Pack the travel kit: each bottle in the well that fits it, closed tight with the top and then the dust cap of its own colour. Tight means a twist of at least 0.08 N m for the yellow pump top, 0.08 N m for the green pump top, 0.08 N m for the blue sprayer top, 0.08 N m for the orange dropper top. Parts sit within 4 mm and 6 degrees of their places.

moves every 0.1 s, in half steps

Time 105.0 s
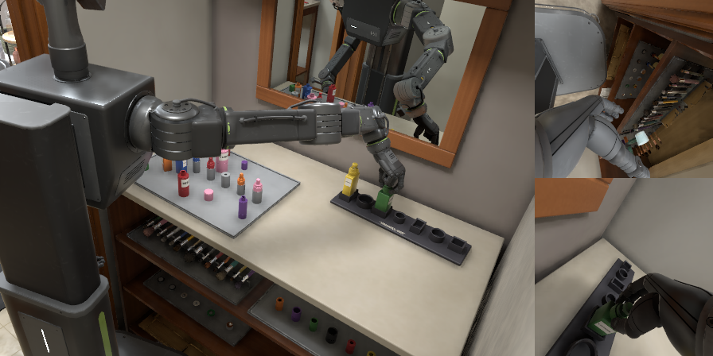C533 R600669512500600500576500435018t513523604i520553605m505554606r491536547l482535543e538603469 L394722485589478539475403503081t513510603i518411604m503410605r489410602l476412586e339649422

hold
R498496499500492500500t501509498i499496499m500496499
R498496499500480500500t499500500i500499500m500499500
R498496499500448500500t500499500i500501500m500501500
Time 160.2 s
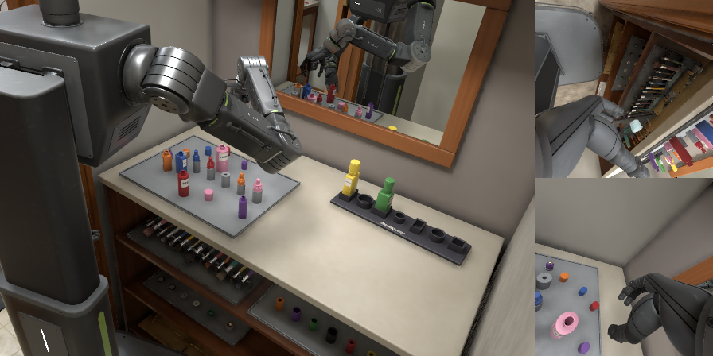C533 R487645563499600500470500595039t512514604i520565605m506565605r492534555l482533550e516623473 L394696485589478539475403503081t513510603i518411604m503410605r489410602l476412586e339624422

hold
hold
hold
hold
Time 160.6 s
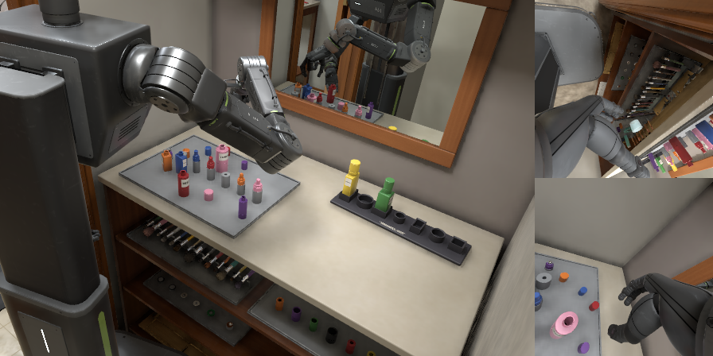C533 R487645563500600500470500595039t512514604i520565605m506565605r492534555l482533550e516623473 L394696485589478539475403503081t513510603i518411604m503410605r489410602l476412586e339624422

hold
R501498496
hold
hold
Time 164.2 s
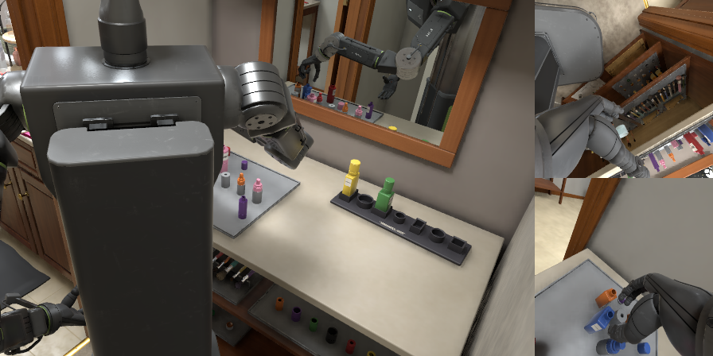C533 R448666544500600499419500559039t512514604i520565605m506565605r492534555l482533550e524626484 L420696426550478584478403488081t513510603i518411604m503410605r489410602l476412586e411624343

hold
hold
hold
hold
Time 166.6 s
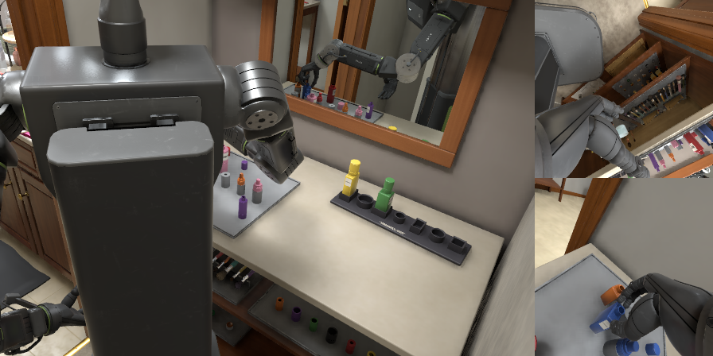C533 R447673544500600501419500559027t512520604i520559605m506559605r492534556l482533550e519633479 L420696426550478584478403487081t513510603i518411604m503410605r489410602l476412586e411624343

R500500500
Ri501501501m500501501
hold
hold
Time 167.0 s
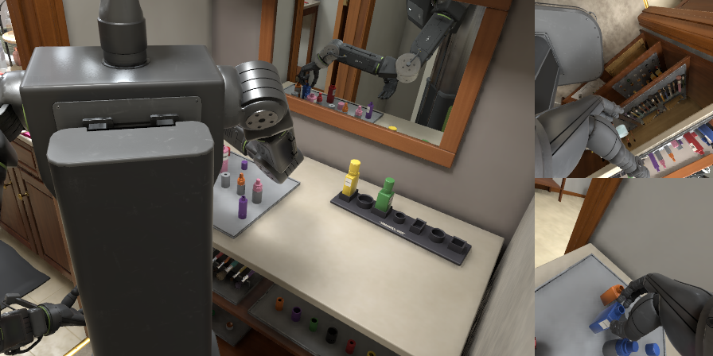C533 R447673544500600501419500559028t512520604i520560606m506560605r492534556l482533550e518633479 L420696426550478584478403487081t513510603i518411604m503410605r489410602l476412586e411624343

hold
hold
Ri500499500
hold
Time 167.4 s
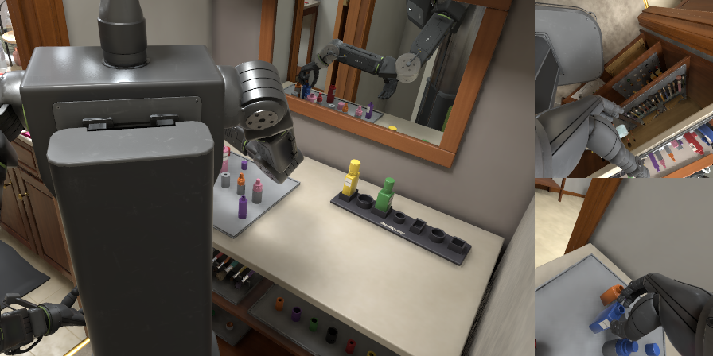C533 R447673544500600501419500559028t512520604i520560606m506560606r492534556l482533550e518633479 L420696426550478584478403487081t513510603i518411604m503410605r489410602l476412586e411624343

Ri499499499
hold
Rm499500499
Rt500502500i500498500m500497500
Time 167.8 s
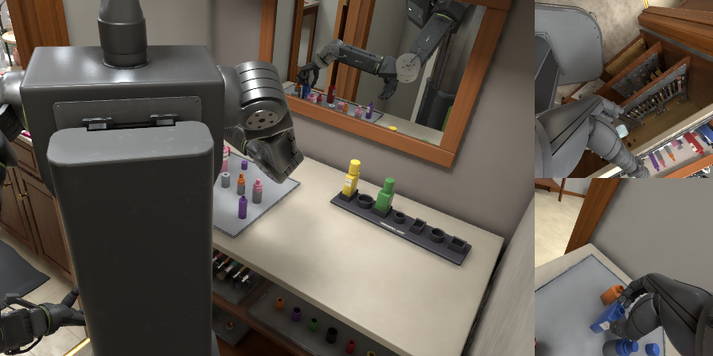C533 R447673544500600501419500559027t512520604i520559605m505559605r492534556l482533550e518633479 L420696426550478584478403487081t513510603i518411604m503410605r489410602l476412586e411624343

Rt500504500i500496500m500495500
hold
Rt500503500i500496500m500495500
Rt500503500i500496500m500495500
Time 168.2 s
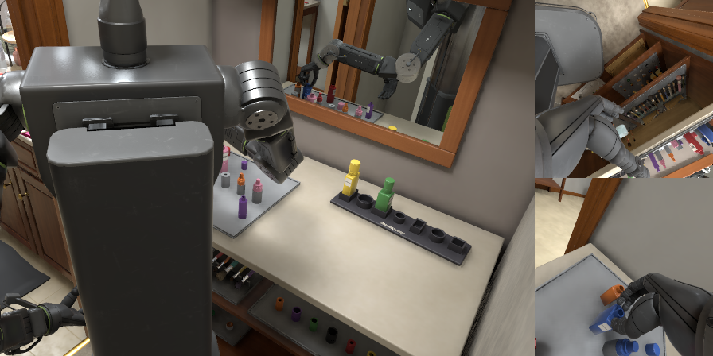C533 R447673544500600501419500559019t513523604i520555605m505554605r492534556l482533550e518633479 L420696426550478584478403487081t513510603i518411604m503410605r489410602l476412586e411624343

Rt500503500i500496500m500495500
Rt500503500i500496500m500495500
Rt500504500i500496500m500495500
Ri500496500m500495500
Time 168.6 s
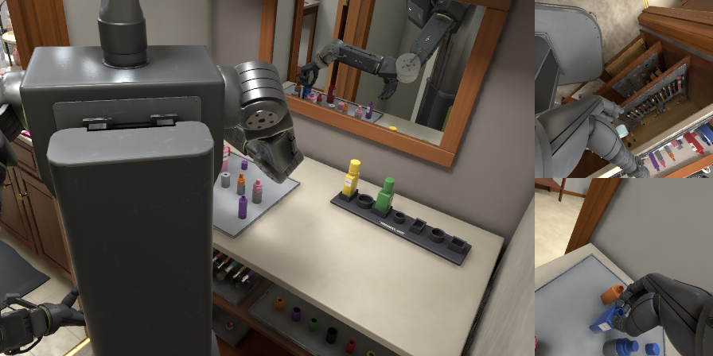C533 R447673544500600501419500559011t513526604i520550605m505548605r492534556l482533550e518633479 L420696426550478584478403487081t513510603i518411604m503410605r489410602l476412586e411624343

Rt500502500i500496500m500501500
Rt500499500i500496500m500501500
Ri500495500
Rt500505499i500499499m500496499
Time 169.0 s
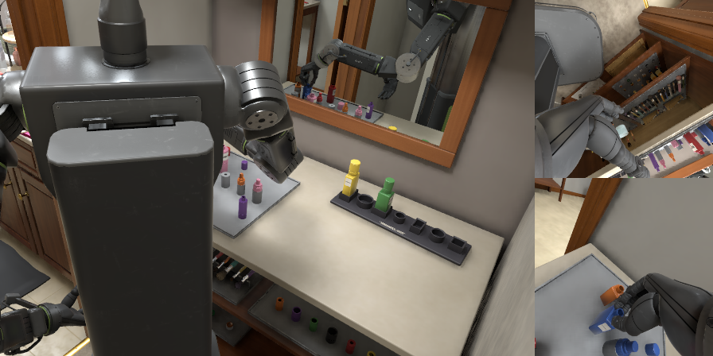C533 R447673544500600501419500559009t513525605i520546606m505548606r492534556l482533550e518633479 L420696426550478584478403487081t513510603i518411604m503410605r489410602l476412586e411624343

Rt501513496i499497498m500494497r500500498l500500498
R501498498t502519494i498495497m499492496l501500498
R501482498i498493497r500500497
R502456501t502513496i499494498m500494497l501500498
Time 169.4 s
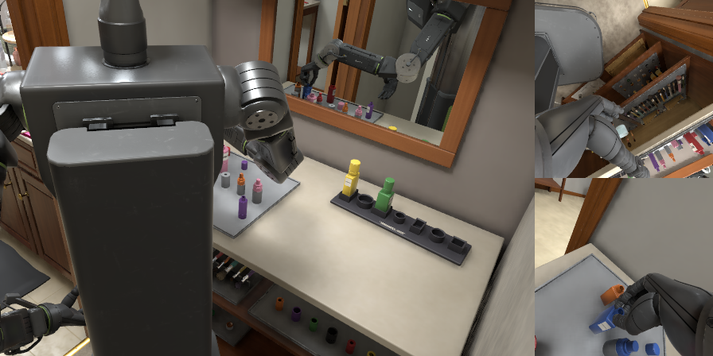C533 R447673544500600500419500559005t513529604i519547605m505547605r492534554l482533549e519633479 L420696426550478584478403487081t513510603i518411604m503410605r489410602l476412586e411624343

R508424501500502500500t501512496i499493497r500500498e509490511
R521396498500506500500r500500498l500500498e520480517
R540380494500514500500t501514495i498492497m499493497r500500498l500500498e551462525
R563374486500522500500t501515495r500500498e585438529
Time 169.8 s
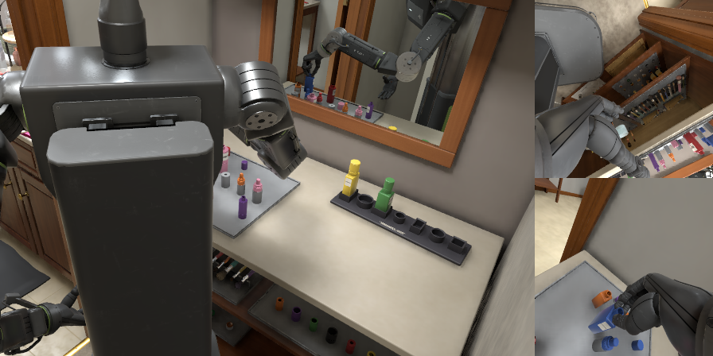C533 R449661544500600501420500560006t513529604i520547605m506547605r492534551l482533546e522630481 L420696426550478584478403488081t513510603i518411604m503410605r489410602l476412586e411624343

R589390476500530500500m499492496r500500498l500500498e610432516
R614412465500532500500r500500498e621440488
R631440458498534499500r500501498l500501498
R638462456498534499500
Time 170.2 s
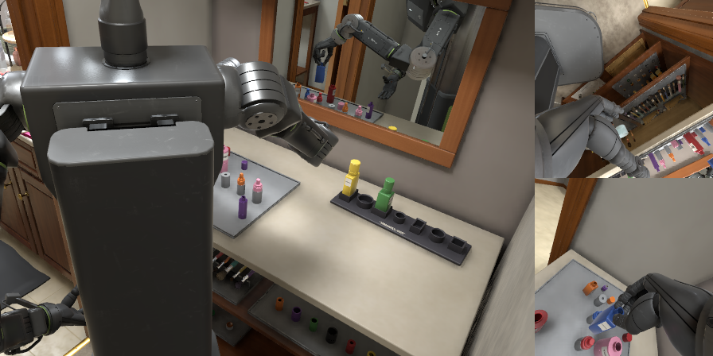C533 R466643540500600502432499574005t513529604i520547605m505546605r492534549l482533544e540620481 L420696426550478584478403487081t513510603i518411604m503410605r489410602l476412586e411624343

R640478456498534499500
R641486459498534499500
R643490459498534499500i498491496m500493497r499501499l500501499
R643492459498534499500
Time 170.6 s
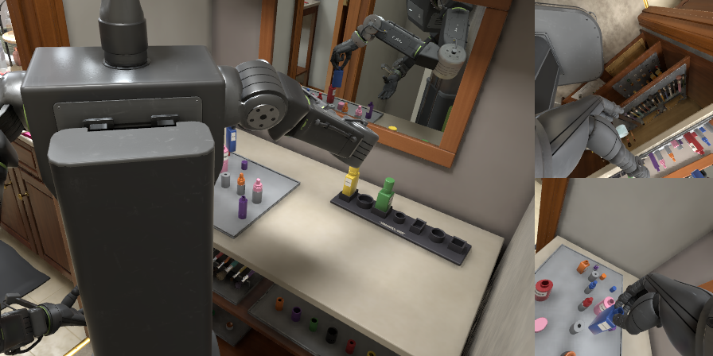C533 R489640533500600501448499585005t513529604i520547605m505546605r492535548l482534543e560611468 L420696426550478583478403487081t513510603i518411604m503410605r489410602l476412586e411624343

R637494459498532499500e601376414
R621492461499528497500e571422409
R610490464499526497500e542480402
R617490462501530498500e516536383
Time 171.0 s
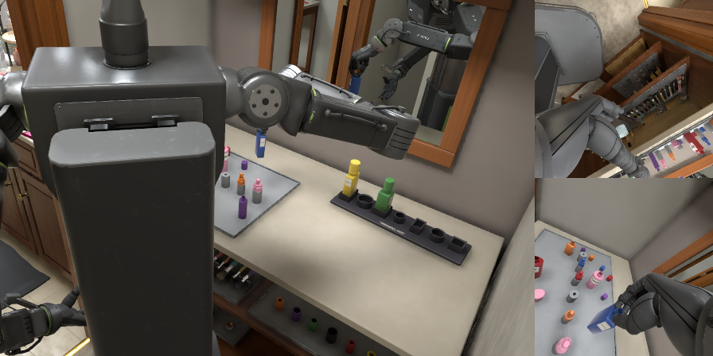C533 R510639526500600501463499593005t513529604i520547605m505546605r491535547l482535542e573598453 L420696426550478583478403487081t513510603i518411604m503410605r489410602l476412586e411624343

R634494461501532498500e504554369
R652496458499536497500
R660496458499536497500
R659498460499536496500
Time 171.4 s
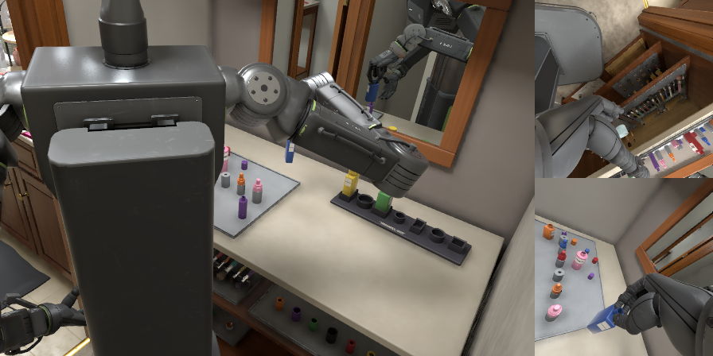C533 R532638520499600501480499598005t513529604i520547605m505546605r491535547l482535542e573607432 L420696426550478584478403487081t513510603i518411604m503410605r489410602l476412586e411624343

R653498460499536496500
R649500461499536497500
R645500460499536497500
R644500457499534497500e487502443
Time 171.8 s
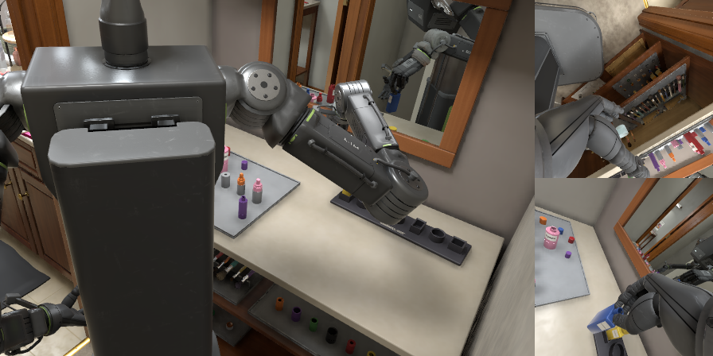C533 R556638514500600501500499600005t513529604i520547605m505546605r491535547l482535542e569611419 L420696426550478584478403487081t513510603i518411604m503410605r489410602l476412586e411624343

R644498457499534497500
R642498457499534497500
R639496458499536497500
R642492457499536497500
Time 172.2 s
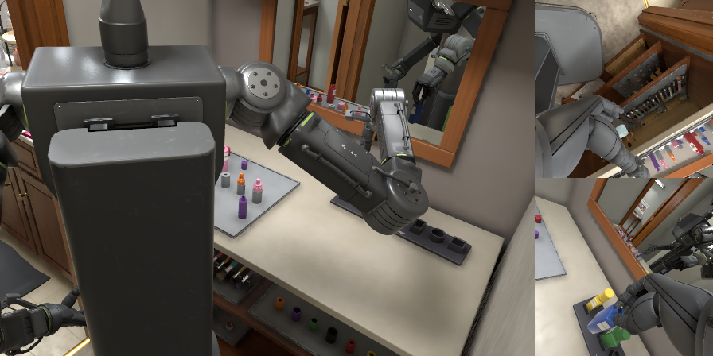C533 R580638507500600500518500598005t513529604i520547605m505546605r491535547l482535542e568611412 L420696426550478584478403487081t513510603i518411604m503410605r489410602l476412586e411624343

R644488457499536497500
R647496459501536498500
R647510461501534498500
R637540464501532498500
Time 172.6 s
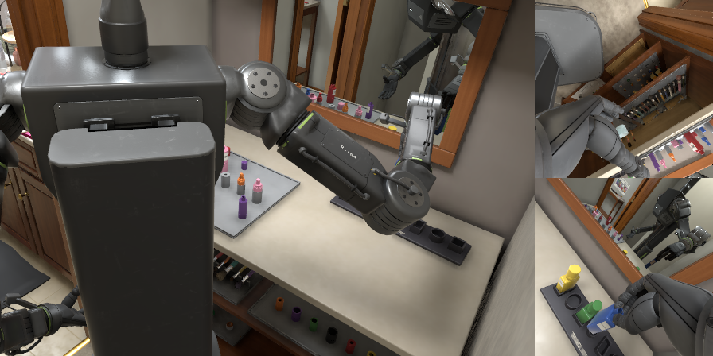C533 R603637500500600500537500593005t513529604i520547605m505546605r491535547l482535542e568610411 L420696426550478584478403487081t513510603i518411604m503410605r489410602l476412586e411624343

R620568467499530497500
R591598472
R564616478499512497500
R535618488
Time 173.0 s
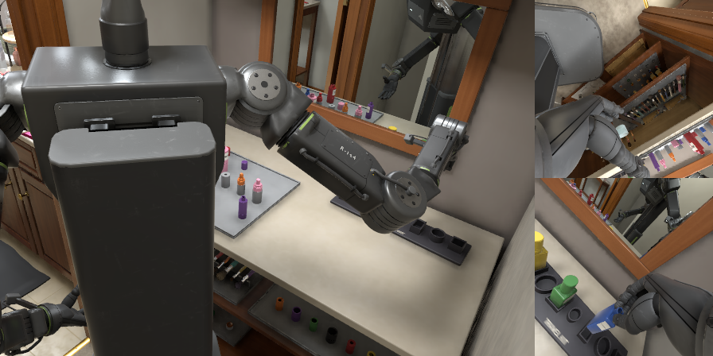C533 R620650495500600500548500588005t513529604i520547605m505546605r491535547l482535542e567612414 L420696426550478584478403487081t513510603i518411604m503410605r489410602l476412586e411624343

R514610496
R503576499
R497542501
hold
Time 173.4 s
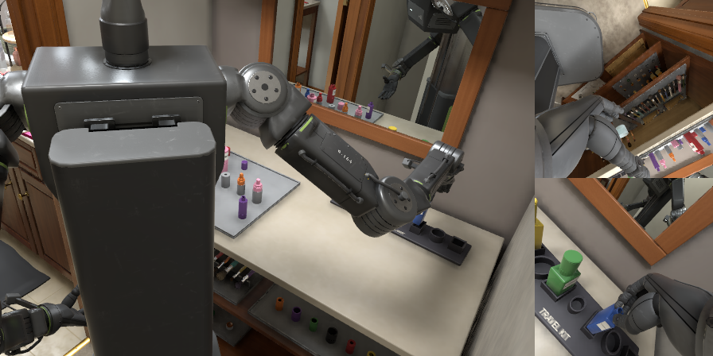C533 R622665495500600500549500587005t513529604i520547605m505545605r491535547l482535542e565617417 L420696426550478584478403487081t513510603i518411604m503410605r489410602l476412586e411624343

hold
R498500499
hold
R498500499501498498500
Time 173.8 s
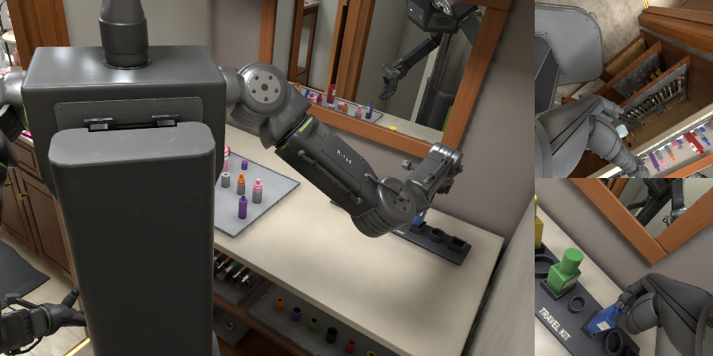C533 R622665495501600500549500587005t513529604i520547605m505545605r491535547l482535542e565617417 L420696426550478584478403487081t513510603i518411604m503410605r489410602l476412586e411624343

R500500500501494492500
R499502502501492490500
R499506502
R499508502
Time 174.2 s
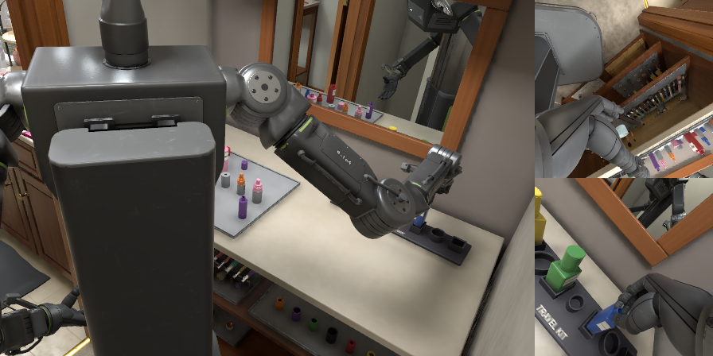C533 R623666495504600500547498588005t513529604i520547605m505545605r491535547l482535542e564617416 L420696426550478584478403487081t513510603i518411604m503410605r489410602l476412586e411624343

R502512501
R501512503
R499512502
R497512501
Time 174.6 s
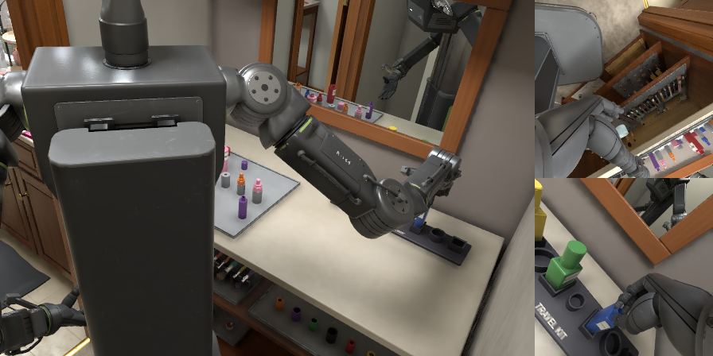C533 R623668495505600501546497589005t513529604i520547605m505545605r491535547l482535542e564618417 L420696426550478584478403487081t513510603i518411604m503410605r489410602l476412586e411624343

R498512499
R498514499
R498514499
R497514501
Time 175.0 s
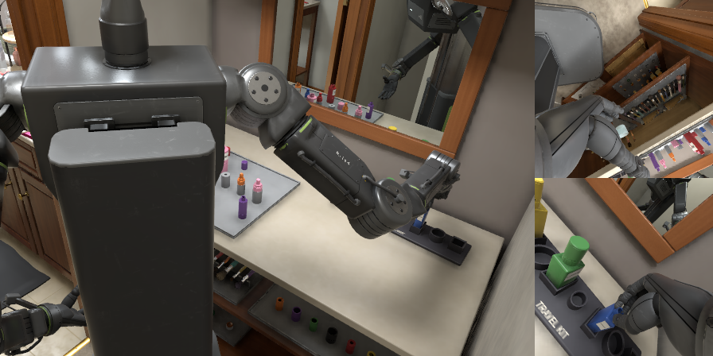C533 R623670495505600501546497589005t513529604i520547605m505545605r491535547l482535542e564619418 L420696426550478584478403487081t513510603i518411604m503410605r489410602l476412586e411624343

R497512501
R498510499
hold
R497498501
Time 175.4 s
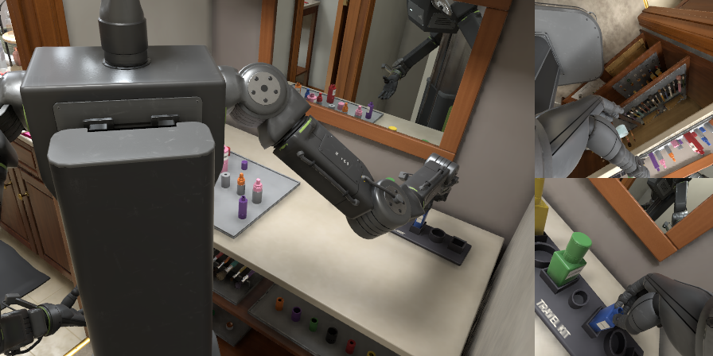C533 R623672495505600501546497589005t513529604i520547605m505545605r491535547l482535542e563619418 L420696425550478584478403487081t513510603i518411604m503410605r489410602l476412586e411624343

hold
hold
hold
hold
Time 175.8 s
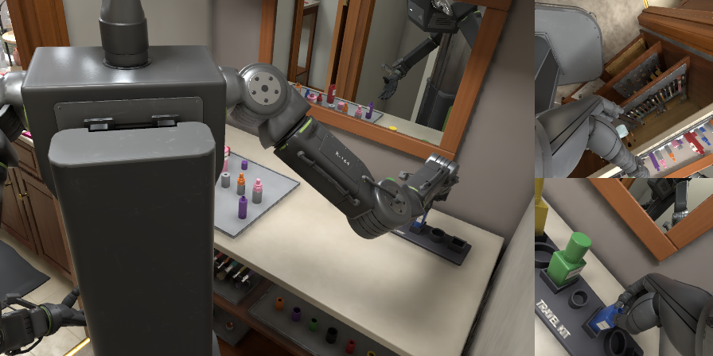C533 R623672495505600500546497589005t513529604i520547605m505545605r491535547l482535542e564619418 L420696426550478584478403487081t513510603i518411604m503410605r489410602l476412586e411624343

hold
R499496502t501509497i499494498m500496498r500501500
R499494502t500502500i500498500m500499500r500501500
R499490502t500499500i500501500m500501500r500499500
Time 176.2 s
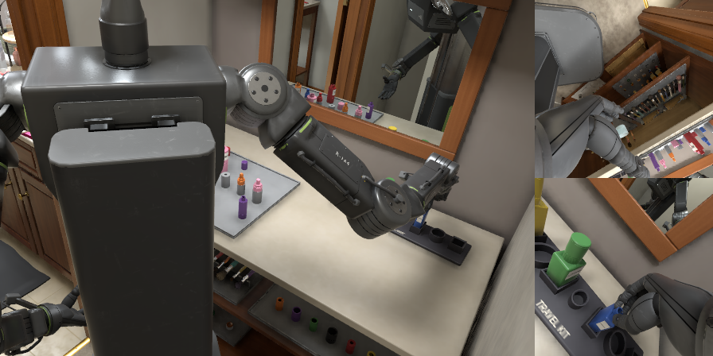C533 R623672495505600501546497589006t513528604i520548605m505546605r491536547l482535542e564619418 L420696426550478584478403487081t513510603i518411604m503410605r489410602l476412586e411624343

R497484501t500499500i499501500m500502500r500499500
R494464500t500499499i499502499m500502499
R487442500t500498500i500503500m500503500
R459426504500492500500t500493500i500508500m500510500r500500502l500499501
